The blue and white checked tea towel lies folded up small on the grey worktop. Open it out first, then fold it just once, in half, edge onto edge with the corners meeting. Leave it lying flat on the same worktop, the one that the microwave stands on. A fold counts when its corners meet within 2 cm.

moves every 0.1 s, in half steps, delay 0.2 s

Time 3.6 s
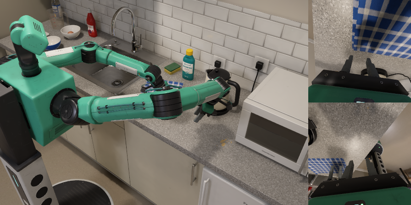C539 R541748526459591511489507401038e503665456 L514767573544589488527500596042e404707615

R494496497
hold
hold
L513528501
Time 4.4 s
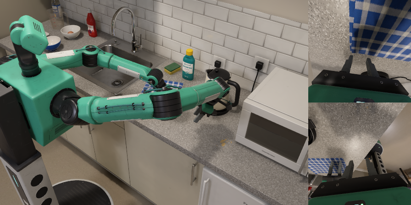C539 R541748526459591511489507401038e502665456 L518775574544589487527501596042e406712610

L496514499500502500500
L496508499
hold
hold
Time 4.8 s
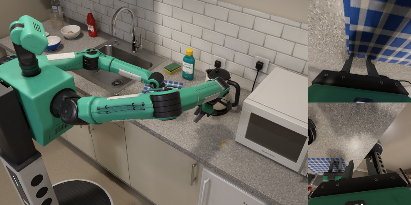C539 R540748526460591511489507401038e502665456 L518778574544589487528501596042e406714609

hold
L496506499501500501490
L496506499501500501490
L496506502501500501505
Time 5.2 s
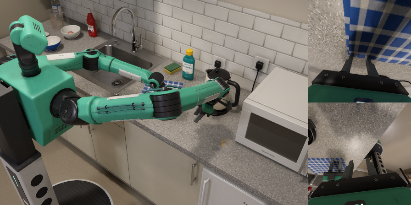C539 R541748526459591511489507401038e503665456 L518778574544589487528501596032e406714609

L497506503501500499504
L497506500501500499490
L497506503
L497506506501500501495
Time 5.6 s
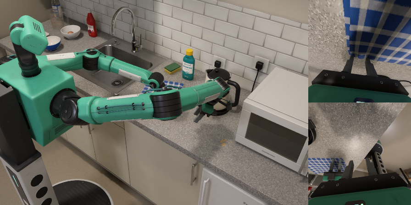C539 R541748526460591511489507401038e503665456 L518778574544589487528500596029e406714610

L499506507
L499506507501498501493
L497506509
L499506510501500501494
